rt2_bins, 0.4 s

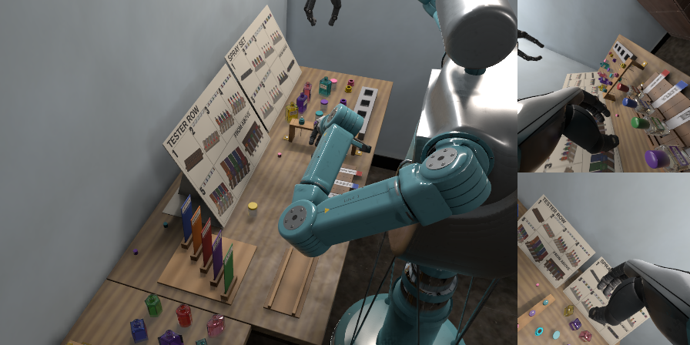R 465 -401 398, 0 0 -100, 98 18 0, 36, tips 14 22 125, 24 73 126, 6 72 126. L 380 -85 181, 37 2 -93, -26 96 -8, 36, tips 15 -21 124, 24 -73 126, 6 -73 126. Base. Camera 148 934 1030, 27 -69 -67, -93 -36 0

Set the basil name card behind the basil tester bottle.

0 128 128 128 128 128 128 160 128 128 128 128 128 128 128 128 128 144 199 136 115 138 183 158 128 128 128 128 128 128 128 128 128 128 128 128
